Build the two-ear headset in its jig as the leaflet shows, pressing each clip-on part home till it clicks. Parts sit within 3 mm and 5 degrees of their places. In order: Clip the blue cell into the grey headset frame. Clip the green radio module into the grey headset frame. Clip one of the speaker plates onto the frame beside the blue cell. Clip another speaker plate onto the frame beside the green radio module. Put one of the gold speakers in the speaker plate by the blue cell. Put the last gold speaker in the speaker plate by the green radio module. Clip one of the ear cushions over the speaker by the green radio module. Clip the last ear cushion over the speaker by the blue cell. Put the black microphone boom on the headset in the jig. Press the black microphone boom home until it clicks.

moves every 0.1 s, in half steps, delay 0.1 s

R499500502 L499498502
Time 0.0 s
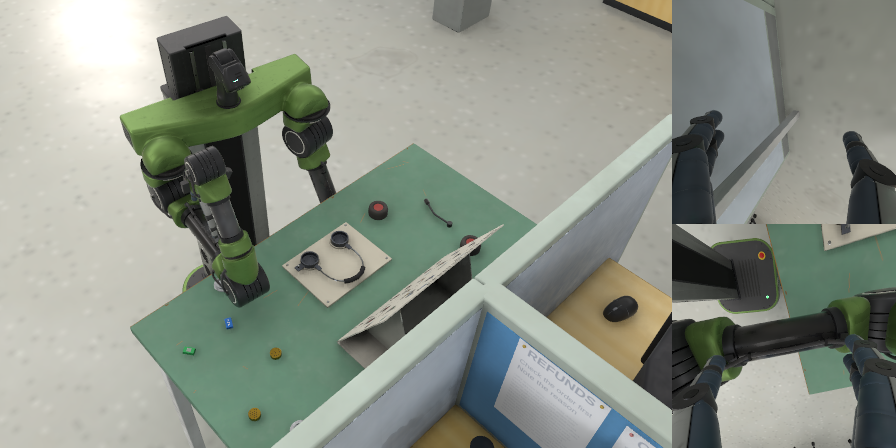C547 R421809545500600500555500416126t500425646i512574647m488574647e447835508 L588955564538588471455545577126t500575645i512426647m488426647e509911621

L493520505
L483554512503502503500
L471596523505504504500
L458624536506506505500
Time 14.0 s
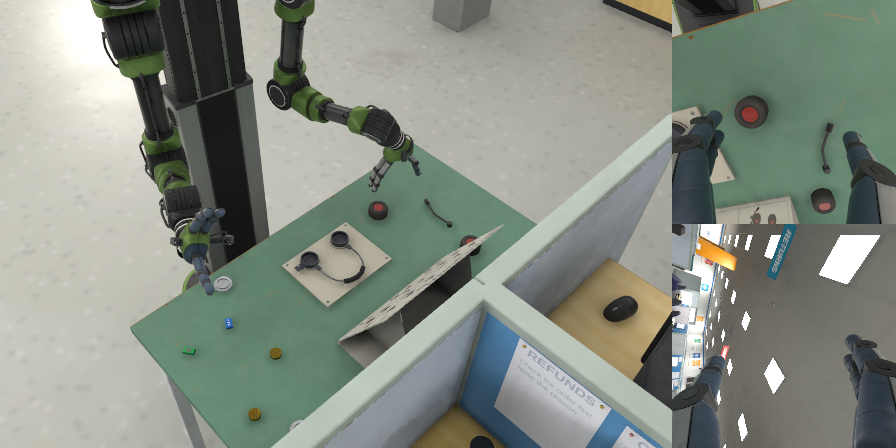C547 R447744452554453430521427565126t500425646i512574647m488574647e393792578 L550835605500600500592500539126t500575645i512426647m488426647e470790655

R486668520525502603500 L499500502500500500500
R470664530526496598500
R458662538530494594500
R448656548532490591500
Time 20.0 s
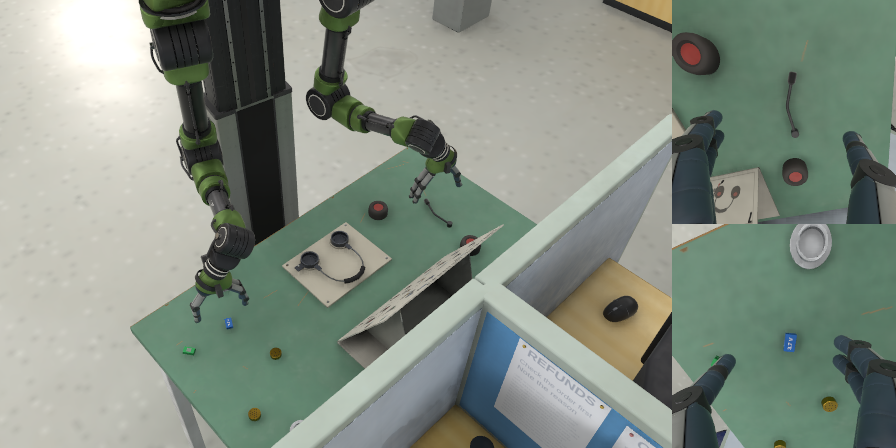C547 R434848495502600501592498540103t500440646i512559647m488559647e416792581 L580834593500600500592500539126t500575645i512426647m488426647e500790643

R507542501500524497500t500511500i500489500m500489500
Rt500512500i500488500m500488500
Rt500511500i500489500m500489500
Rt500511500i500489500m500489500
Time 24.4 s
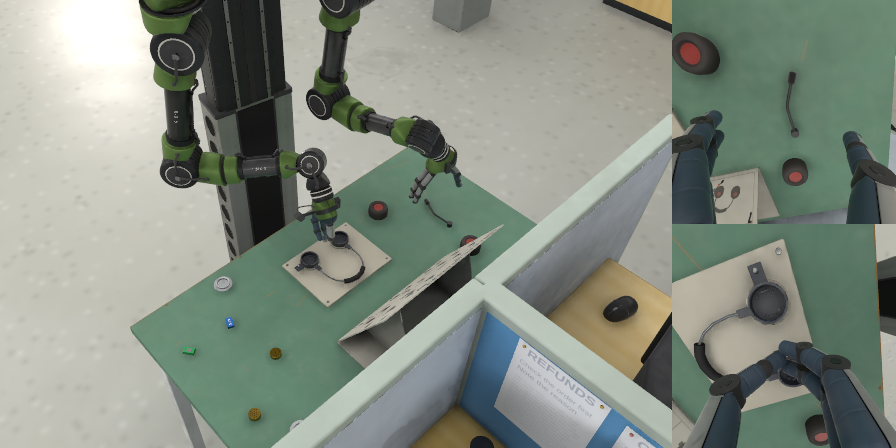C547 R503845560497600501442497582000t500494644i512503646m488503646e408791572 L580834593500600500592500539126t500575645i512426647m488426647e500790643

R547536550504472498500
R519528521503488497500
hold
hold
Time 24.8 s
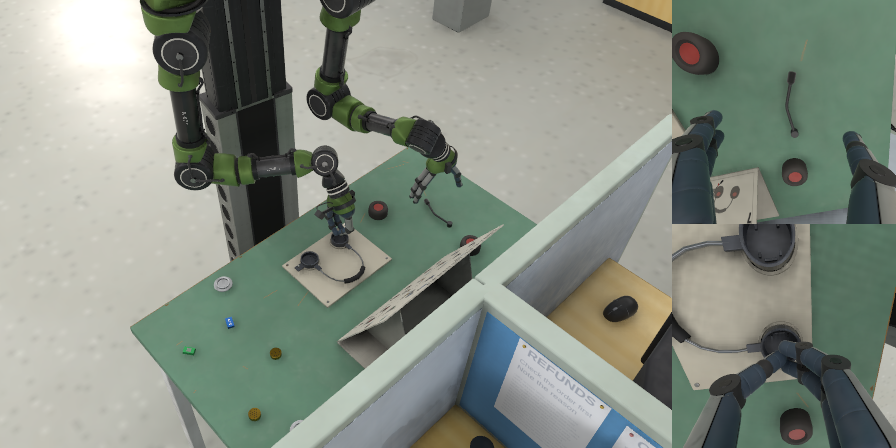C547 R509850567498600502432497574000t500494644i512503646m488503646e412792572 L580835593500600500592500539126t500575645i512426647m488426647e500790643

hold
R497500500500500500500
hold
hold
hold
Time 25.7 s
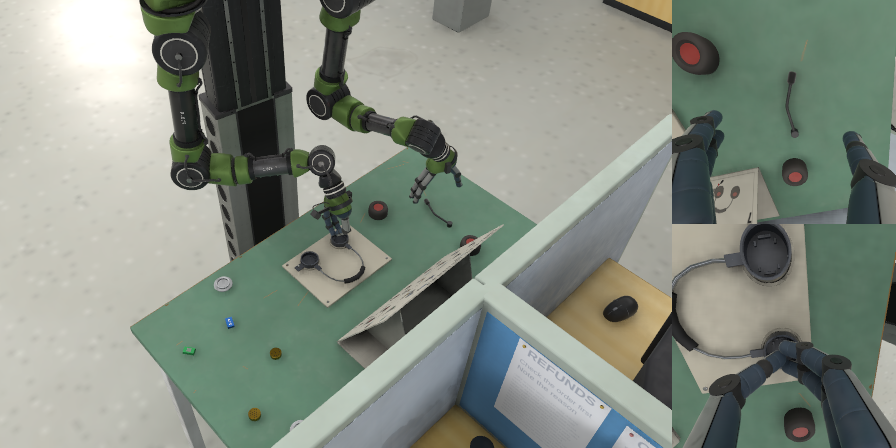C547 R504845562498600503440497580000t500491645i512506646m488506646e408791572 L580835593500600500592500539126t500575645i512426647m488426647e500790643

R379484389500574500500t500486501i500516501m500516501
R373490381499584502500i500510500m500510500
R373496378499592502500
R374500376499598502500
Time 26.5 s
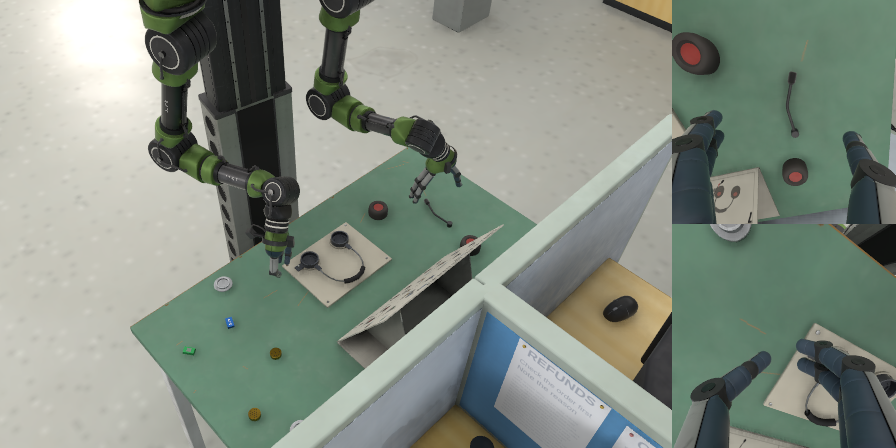C547 R464843524502600504537495593028t500477646i512522647m488522647e399788587 L580834593500600500592500539126t500575645i512426647m488426647e500790643

R380500381497598503500
R380504381497594503500
R382520385497588503500
R391540396497578503500
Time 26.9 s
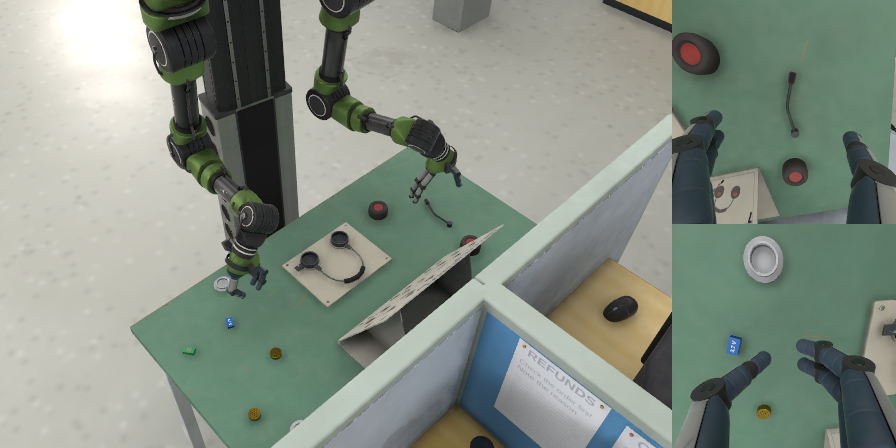C547 R444844505504600503579495561028t500477646i512522647m488522647e410790587 L580834593500600500592500539126t500575645i512426647m488426647e500790643

R420556425500556503500
R454558456500534503500
R479542482
hold
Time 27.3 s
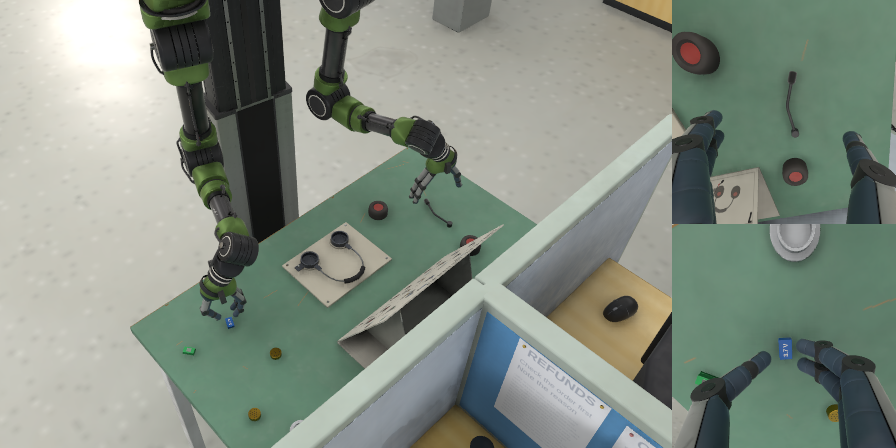C547 R434853495504600503592496539028t500477646i512522647m488522647e416791581 L580834592500600500592500539126t500575645i512426647m488426647e500790643

R497506500
hold
hold
R500500500
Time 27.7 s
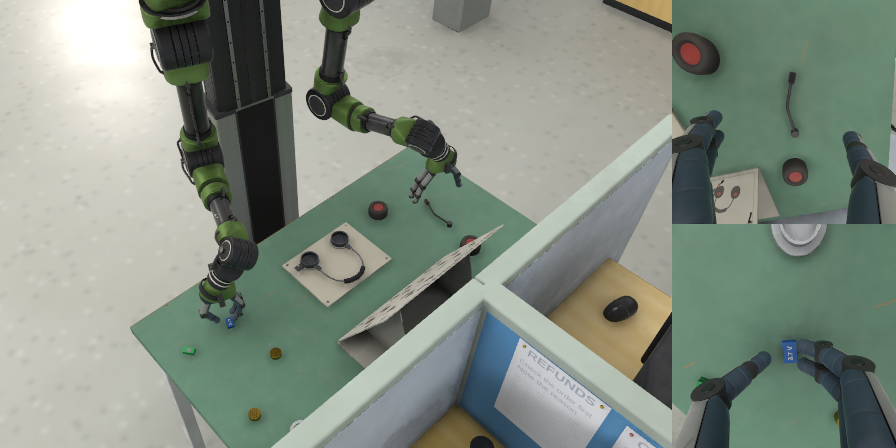C547 R434854495503600502592496539028t500477646i512522647m488522647e416791581 L580834593500600500592500539126t500575645i512426647m488426647e500790643

hold
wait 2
R510516501498502499500
R518530500497504500500
R518534500
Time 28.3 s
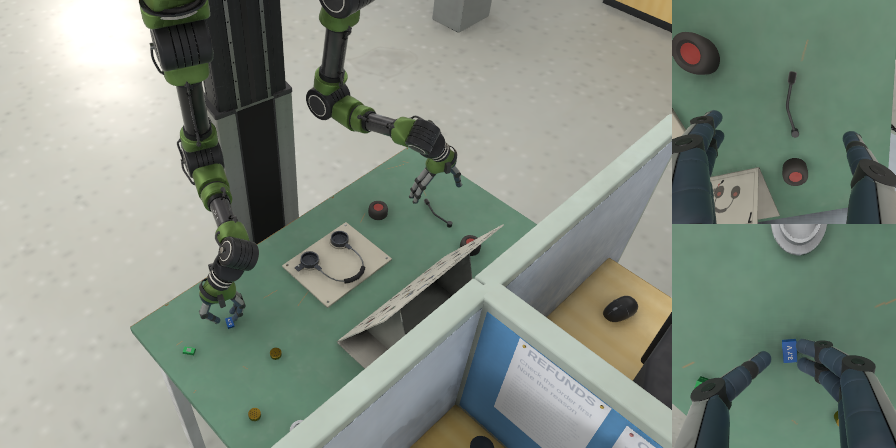C547 R435855495503600502592496538028t500477646i512522647m488522647e417792580 L580834593500600500592500539126t500575645i512426647m488426647e500790643

R508522499500504500500
R503510500
Rt500504500i500496500m500496500
Rt500505500i500495500m500495500
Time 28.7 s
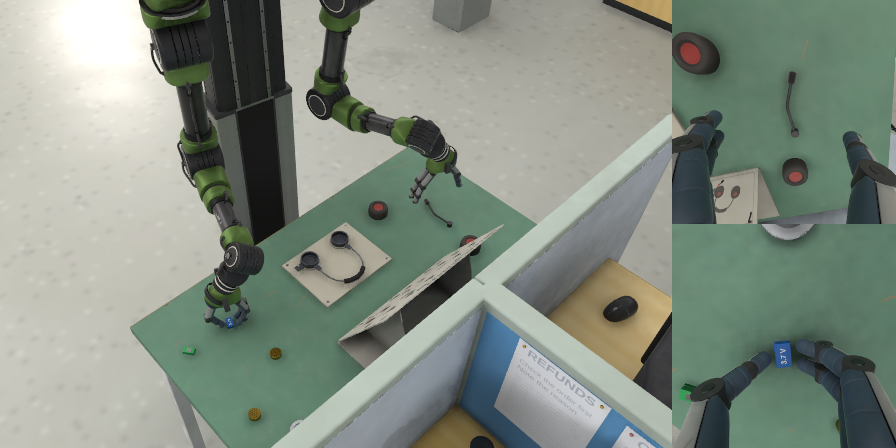C547 R436858495503600501593497536027t500477645i512522647m488522647e417792579 L580834593500600500592500539126t500575645i512426647m488426647e500790643

Ri500495500m500495500
Rt500505500i500495500m500495500
Rt500505500i500495500m500495500
Ri500495500m500495500
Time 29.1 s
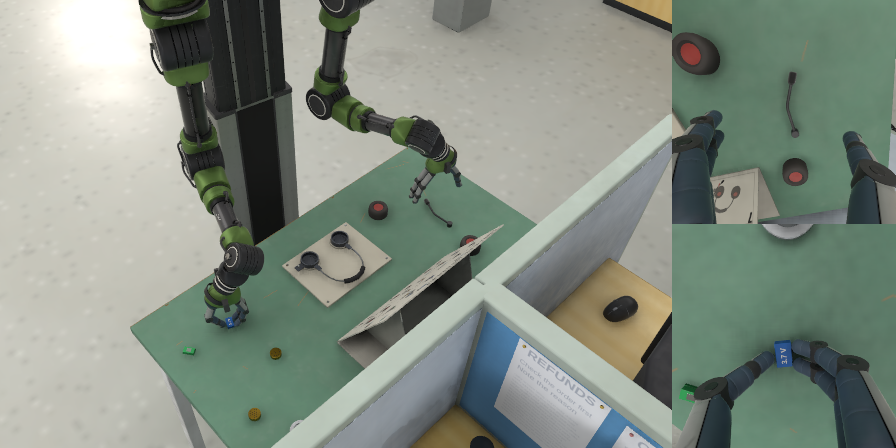C547 R436858494503600501593497536018t500481645i512516647m488516647e417792579 L580834593500600500592500539126t500575645i512426647m488426647e500790643

Rt500501500i500495500m500495500
Rt500503499i500498499m500498499
Rt500505498i500498498m500498498
hold
Rt500506499i500497499m500497499
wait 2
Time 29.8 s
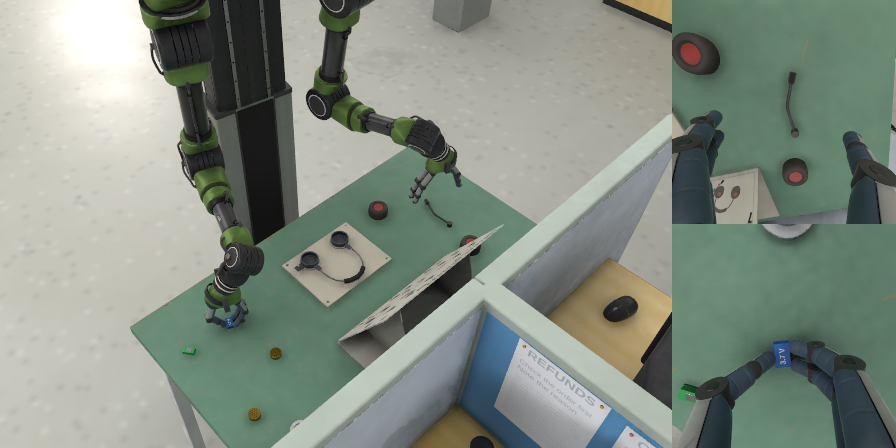C547 R436858494503600501593497536015t500482645i512514647m488514647e417792579 L580834593500600500592500539126t500575645i512426647m488426647e500790643

R499498504
R499486504501498498500
R504456511500492500500
R515424520500482500500
R547416550500460500500
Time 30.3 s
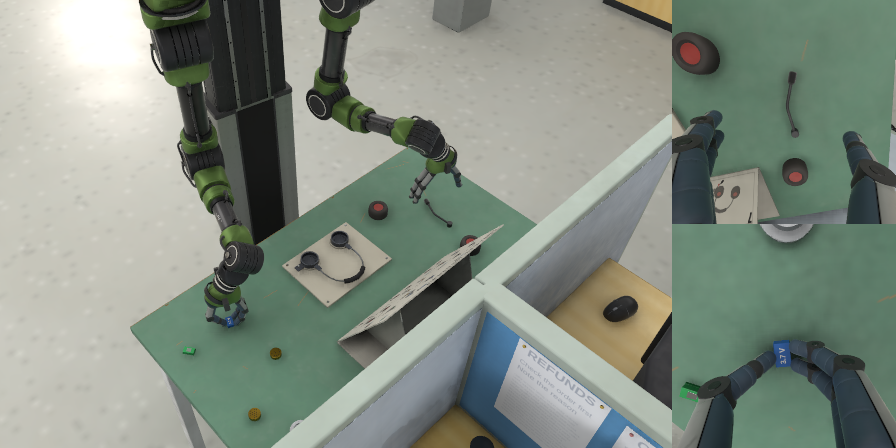C547 R437853496503600501592497540014t500483646i512514647m488514647e416792581 L580834592500600500592500539126t500575645i512426647m488426647e500790643

R578426581500438500500
R604452606500418500500
R615474618500408500500
R619490623501400498500
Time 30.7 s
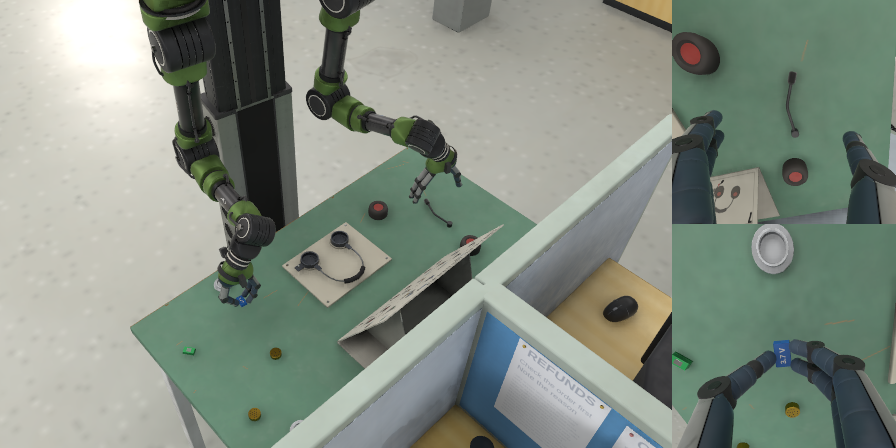C547 R450843507502600502574498567014t500483646i512514647m488514647e407790587 L580834593500600500592500539126t500575645i512426647m488426647e500790643

R621496627501396498500
R622498628503392497500
R625498628503390497500
R628498631503390497500
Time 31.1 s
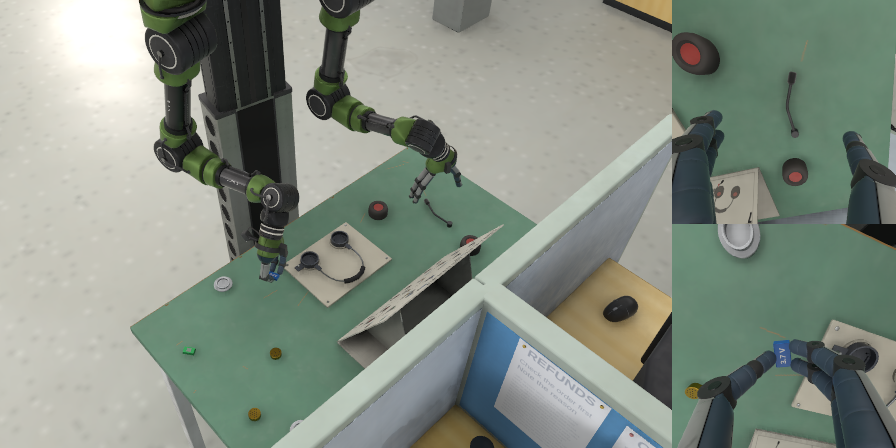C547 R470843527500600502525498597014t500483646i512514647m488514647e398789583 L580834593500600500592500539126t500575645i512426647m488426647e500790643

R631500633501392498500
R631502633501398498500
R628506631503406500500
R620514624504416498500
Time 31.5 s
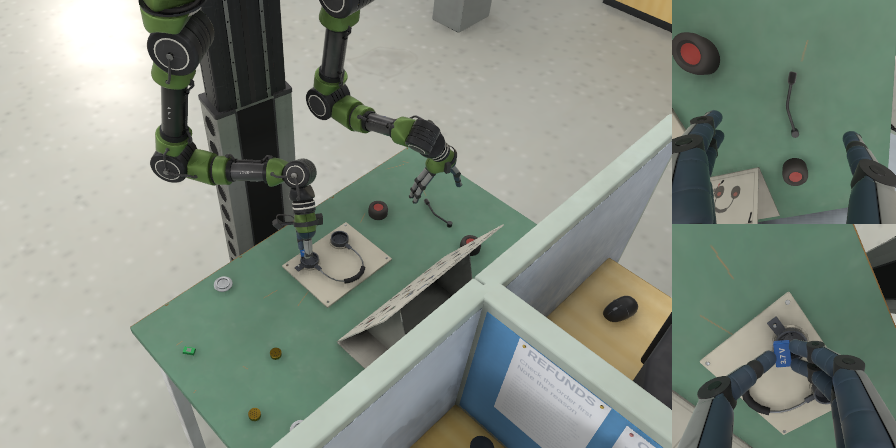C547 R494843550498600502461498592014t500483646i512514647m488514647e402790574 L580834593500600500592500539126t500575645i512426647m488426647e500790643

R605526614504430498500
R573534582503452497500
R540536549501472498500
R515528520
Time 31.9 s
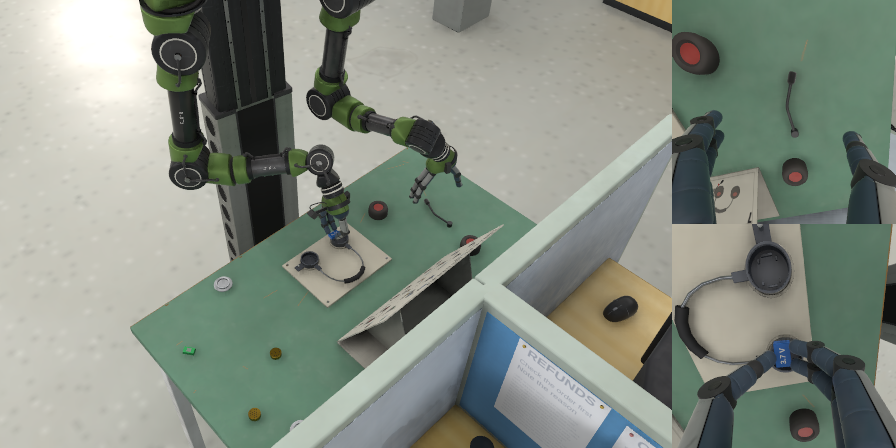C547 R507847564497600502435497576014t500483646i512514647m488514647e411792572 L580835593500600500592500539126t500575645i512426647m488426647e500790643

R502516507501496498500
hold
hold
hold
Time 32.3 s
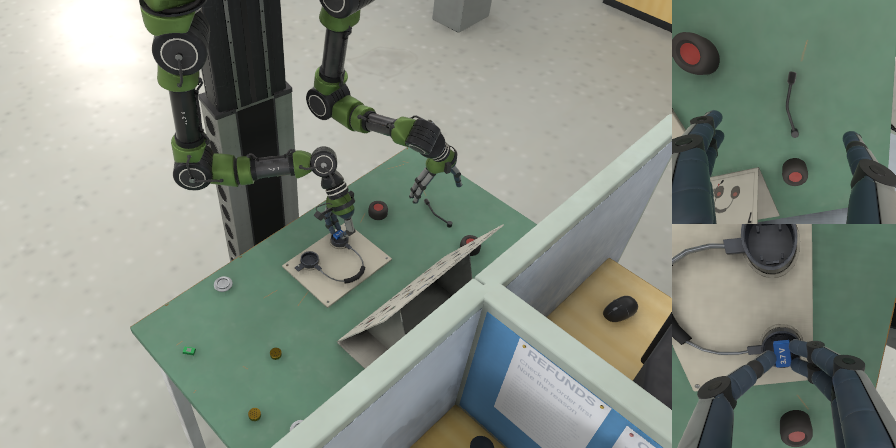C547 R508850566498600502432497573014t500483646i512514647m488514647e412792572 L580834593500600500592500539126t500575645i512426647m488426647e500790643

hold
hold
R502506501
R503514503
R503514503
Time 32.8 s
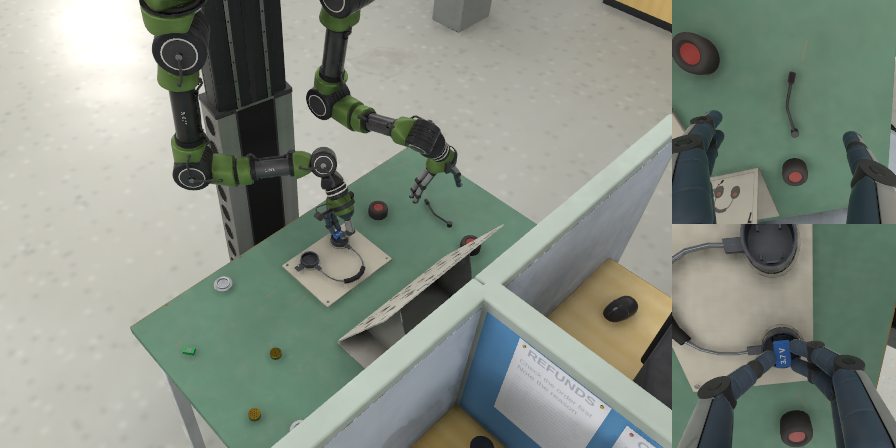C547 R509850566498600502432497574014t500483646i512514647m488514647e412792572 L580834593500600500592500539126t500575645i512426647m488426647e500790643

hold
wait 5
R497500500t500502499i500498499m500498499
R497502500t500501500i500499500m500499500
Rt500498500i500502500m500502500
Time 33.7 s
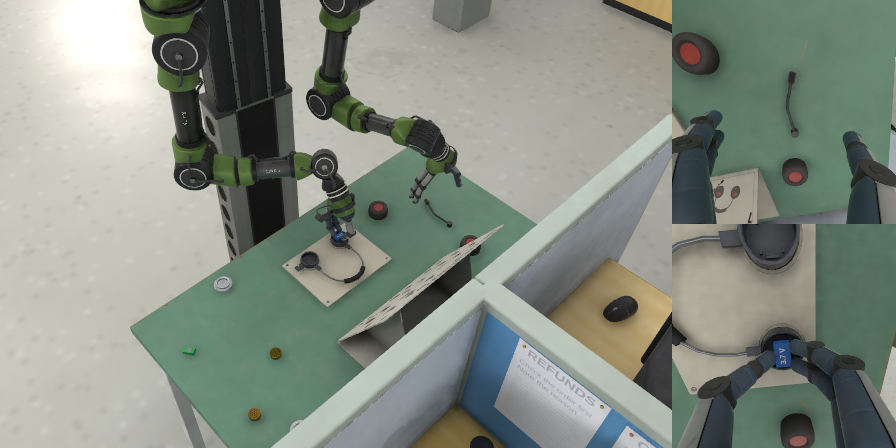C547 R509852566498600502432497574015t500483646i512514647m488514647e412792572 L580834593500600500592500539126t500575645i512426647m488426647e500790643

R499500502t500497500i500503500m500503500
R497494503497500497500t500496500i500504500m500504500
R497488503494500495500t500498500i500504500m500504500
hold
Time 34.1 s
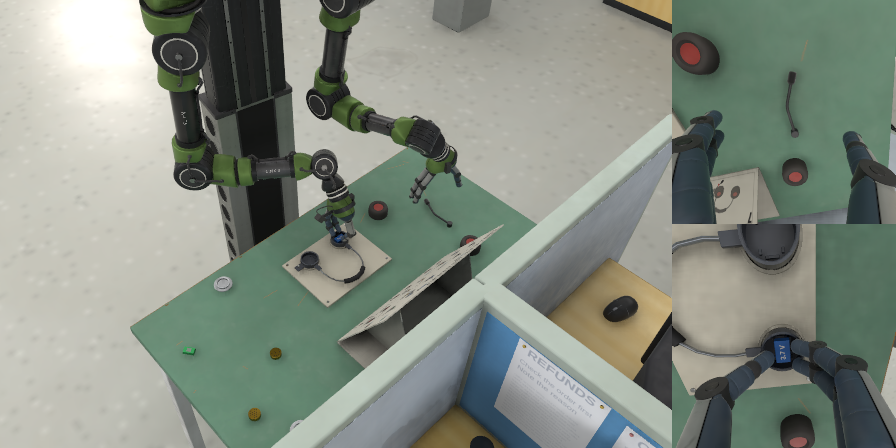C547 R509852566498600502432498574021t500479646i512517647m488517647e412792572 L580834593500600500592500539126t500575645i512426647m488426647e500790643

R497492500
hold
hold
hold
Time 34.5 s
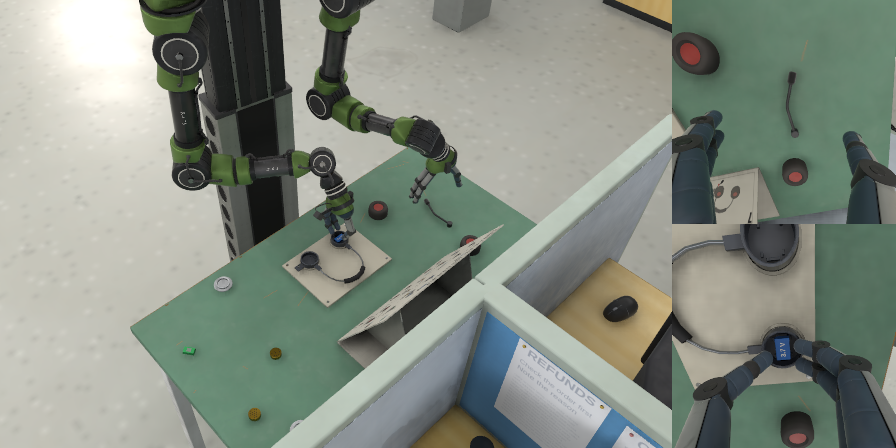C547 R509850566500600499432500574024t500479646i512519647m488519647e411792571 L580834593500600500592500539126t500575645i512426647m488426647e500790643

R498500499t500505500i500495500m500495500
Rt500506500
R498500499t500506500i500494500m500494500
R498500499t500506500i500494500m500494500
R498502499t500506500i500494500m500494500
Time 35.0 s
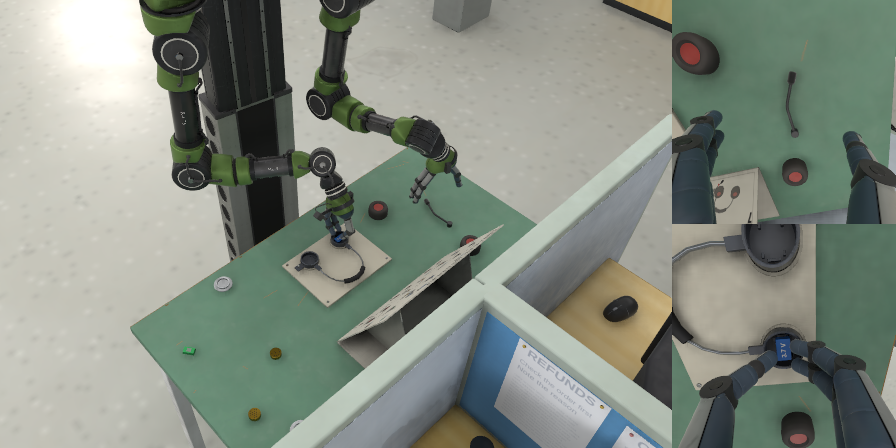C547 R509850566500600499432500574011t500486646i512513647m488513647e411792571 L580834593500600500592500539126t500575645i512426647m488426647e500790643

R498504499t500506500i500494500m500494500
R500508500t500506500i500494500m500494500
R499510502t500506500i500494500m500494500
R499514502t500504499i500497499m500497499
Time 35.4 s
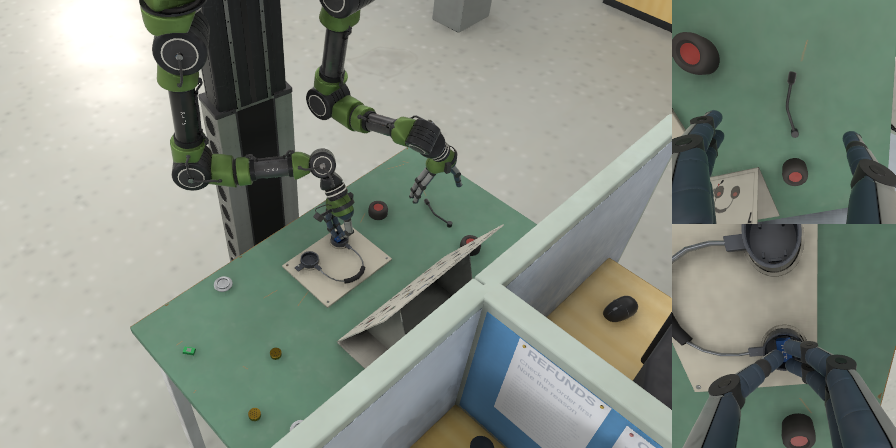C547 R509852565500600500432500574000t500493646i512507647m488507647e411792571 L580834593500600500592500539126t500575645i512426647m488426647e500790643

R497516503t500506497i500495498m500495498
R499516502t500504499i500497499m500497499
R499514502t500504498i500496499m500496499
R497514500
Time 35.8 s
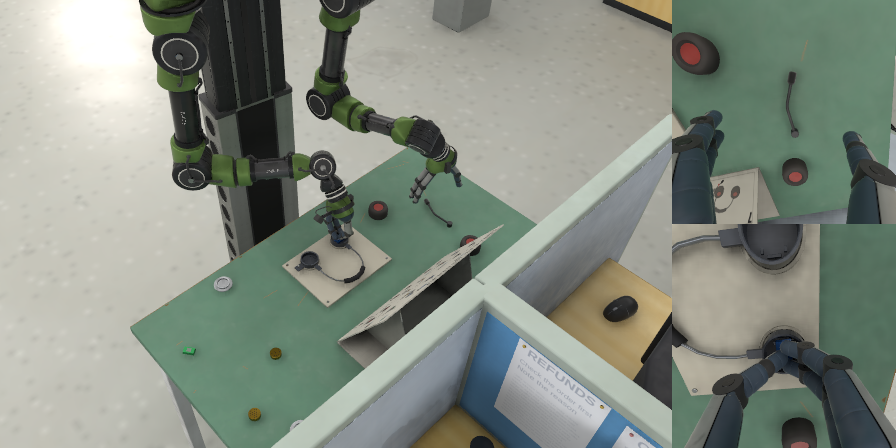C547 R509853566500600499432501574000t500496645i512505646m488505646e411791571 L580834593500600500592500539126t500575645i512426647m488426647e500790643

Rt500503499i500497499m500497499
Ri500497499m500497499
Rt500504499
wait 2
R497496500
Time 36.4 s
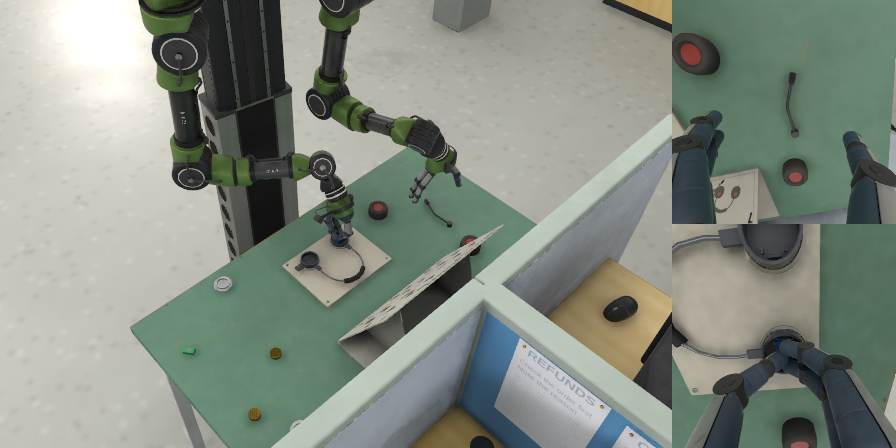C547 R509853566500600499432501574000t500496645i512505646m488505646e411792571 L579834593500600500592500539126t500575645i512426647m488426647e500790643

R493478496
R474454475500504500500
R451436449500510500500t500502499i500498499m500498499
R418444418500520500500t500497500i500502500m500502500
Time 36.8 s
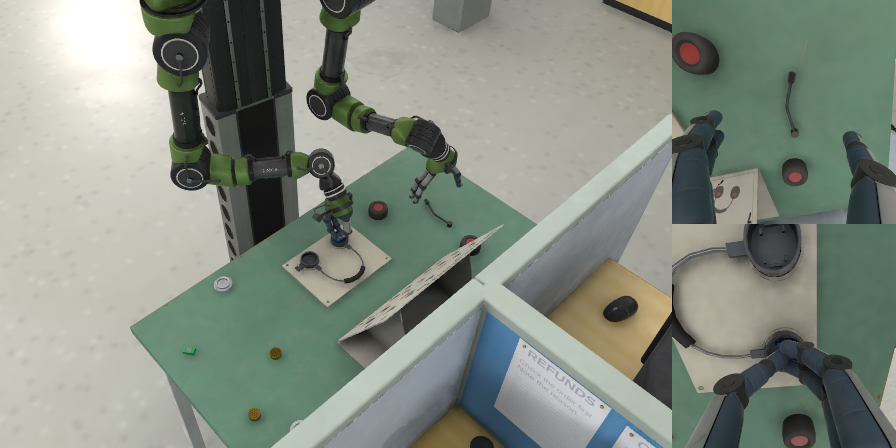C547 R506848562500600499434500575000t500496645i512505646m488505646e408791572 L580835593500600500592500539126t500575645i512426647m488426647e500790643

R390464395502528501500t500488500i500511500m500511500
R373484381502534501500t500483500i500515500m500515500
R368492377502540501500t500485500i500515500m500515500
R370498378499544502500
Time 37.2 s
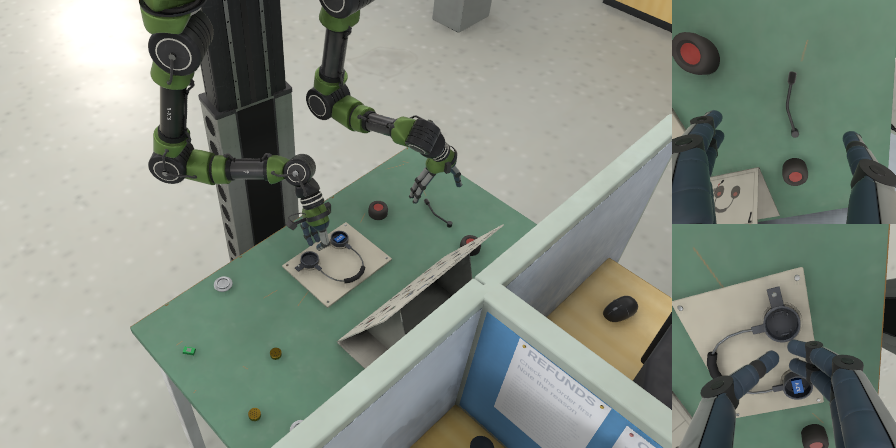C547 R487843544500600501448499585019t500481645i512517646m488517646e394788578 L580834593500600500592500539126t500575645i512426647m488426647e500790643

R373500381499546502500
R379502383499546502500
R383502384499546502500
R385502385499544502500
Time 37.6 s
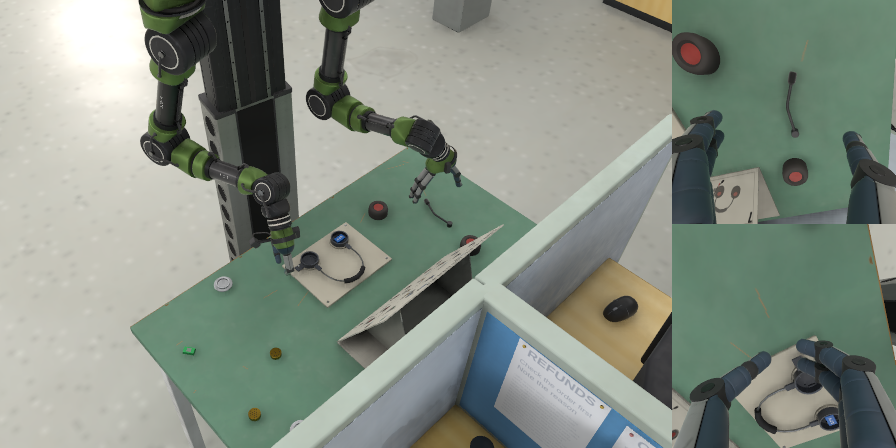C547 R467843525500600502471498596028t500477645i512522646m488522646e393786593 L580834593500600500592500539126t500575645i512426647m488426647e500790643

R386500387499544502500
R387500389499542502500
R387500389499542502500
R382500383499540502500
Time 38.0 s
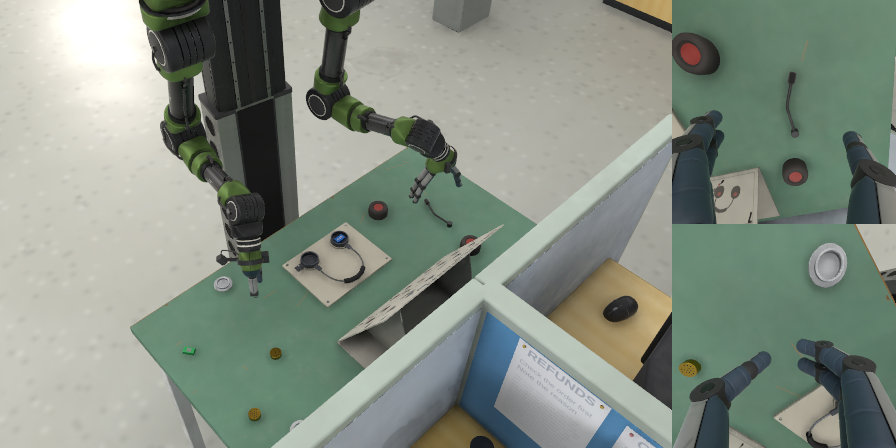C547 R449843508501600503495497600028t500477645i512522646m488522646e405787599 L580834593500600500592500539126t500575645i512426647m488426647e500790643

R376500378499538502500
R371500371500534503500
R369504372500530503500
R374518376500524503500
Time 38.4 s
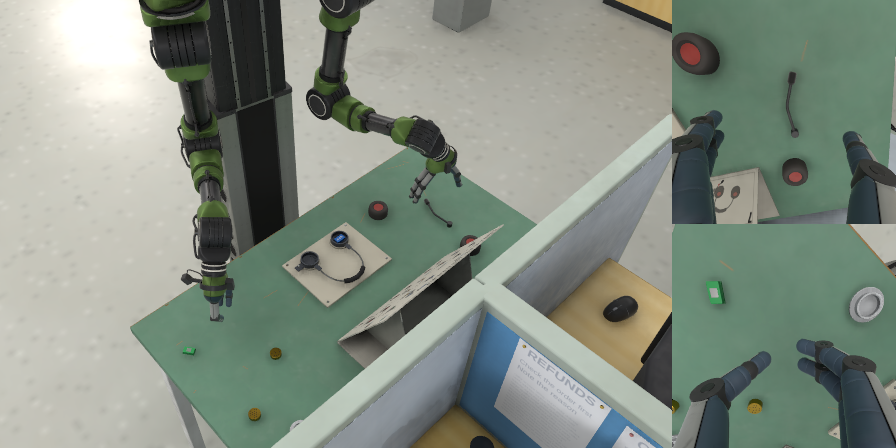C547 R428843488501600503515497599028t500477645i512522646m488522646e418791588 L580834593500600500592500539126t500575645i512426647m488426647e500790643

R384534390499520502500
R415548421
R449554452
R477542481
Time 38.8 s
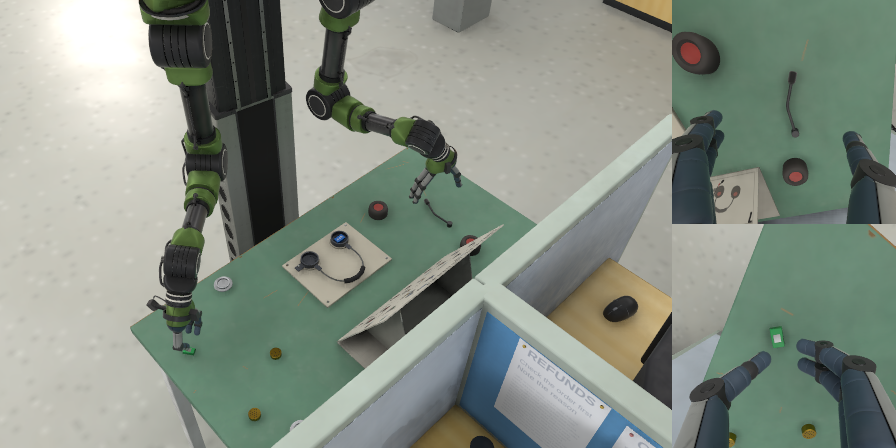C547 R413850473502600504523496597028t500477645i512522646m488522646e420792575 L579834592500600500592500539126t500575645i512426647m488426647e500790643

R492524494499500502500
hold
hold
hold
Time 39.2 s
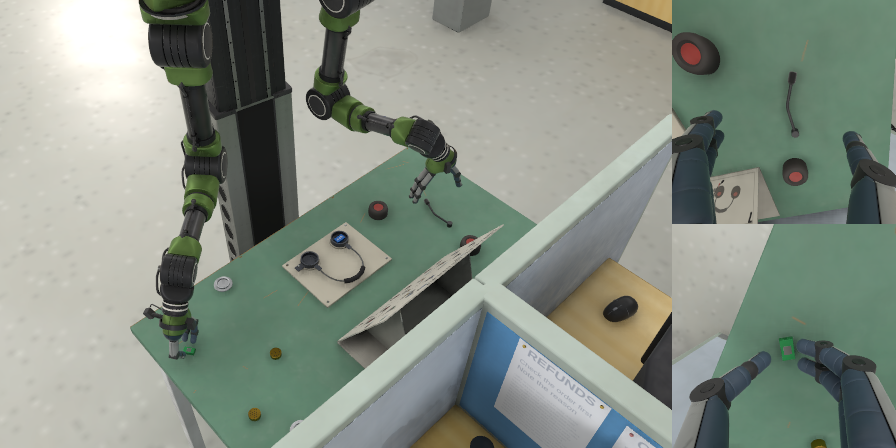C547 R412853472501600503523497597028t500477645i512522646m488522646e420792573 L580834593500600500592500539126t500575645i512426647m488426647e500790643

hold
hold
R502516507
R507532511
R505536512
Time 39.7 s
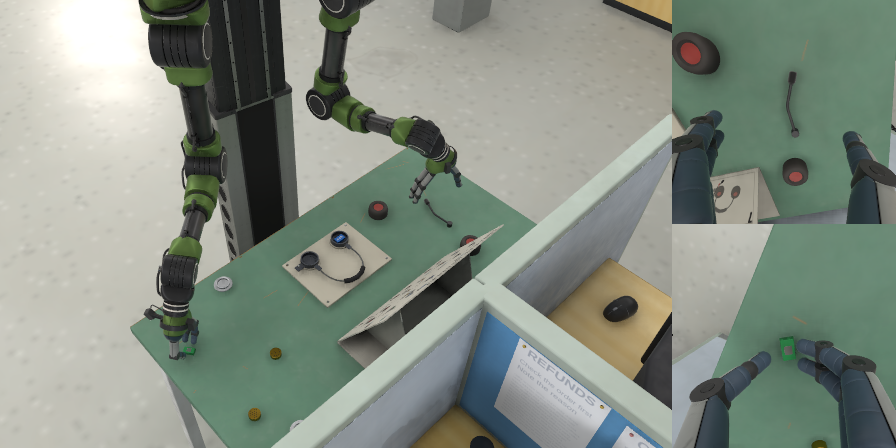C547 R412856473501600503523497597028t500477645i512522646m488522646e420792574 L580834593500600500592500539126t500575645i512426647m488426647e500790643

R502526507t500504500i500496500m500496500
hold
Rt500504500i500496500m500496500
Rt500504500i500495500m500495500
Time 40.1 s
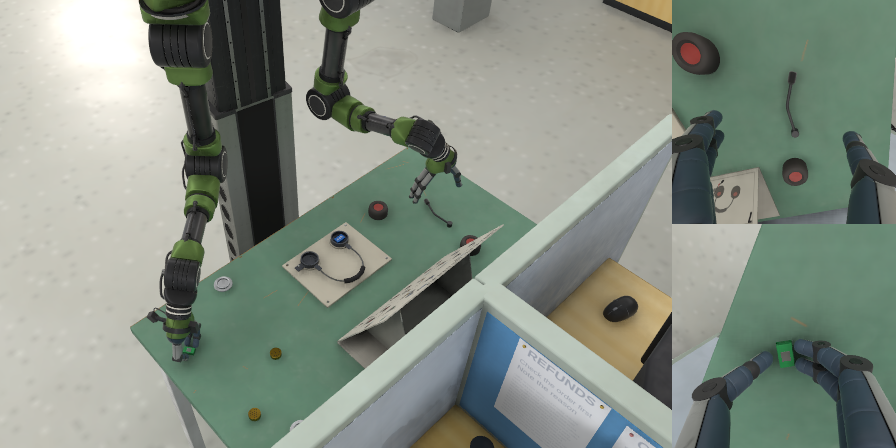C547 R412858473501600502523498597021t500480645i512518646m488518646e420792574 L580834593500600500592500539126t500575645i512426647m488426647e500790643

Rt500504500
Rt500504500i500495500m500495500
Rt500504500i500495500m500495500
Rt500499500i500495500m500495500
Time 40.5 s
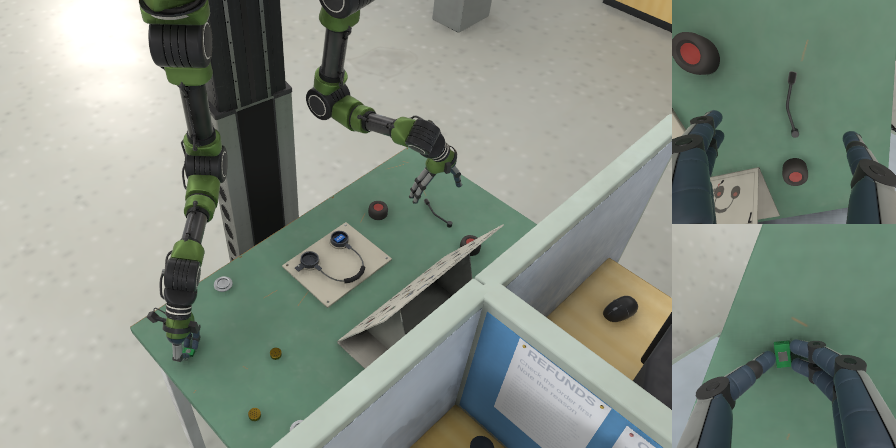C547 R413858473501600502523498597014t500482645i512513647m488513647e420792574 L580834593500600500592500539126t500575645i512426647m488426647e500790643

Rt500502499i500499499m500499499
Rt500504499i500498499m500498499
Rt500505499i500499499m500499499
Rt500505499
R499502507i500498499m500498499
R499498507
R499486510
R503458513
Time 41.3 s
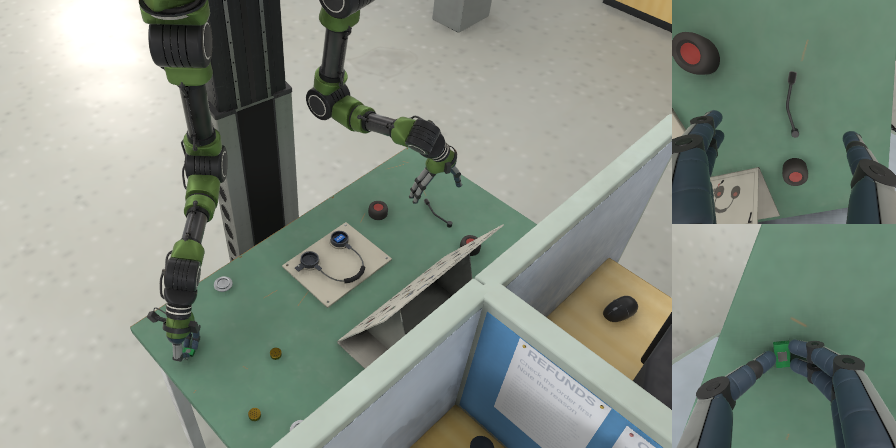C547 R413858473501600503523497597014t500483645i512514646m488514646e420792575 L580834593500600500592500539126t500575645i512426647m488426647e500790643

R515428520
R544418547500494500500
R576426577500486500500
R603452604500478500500
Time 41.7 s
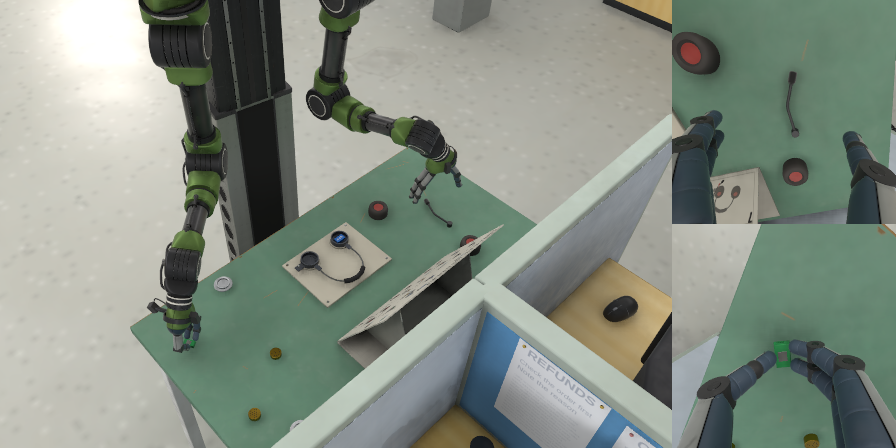C547 R416848478501600503522497598014t500483645i512514646m488514646e420792581 L580834592500600500592500539126t500575645i512426647m488426647e500790643

R615474618501472498500
R617492622501466498500
R617498622501462498500
R616500620501456498500
